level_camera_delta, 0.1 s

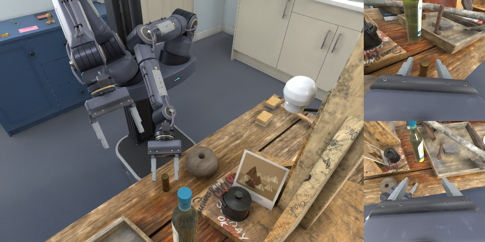R -165 480 468, 36 76 -53, -83 0 -57, 92. L -63 678 471, 4 41 -91, -100 0 -5, 60. Camera 748, -1 67 74, 100 1 0

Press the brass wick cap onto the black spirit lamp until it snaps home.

R500500500 L499499500500500500460
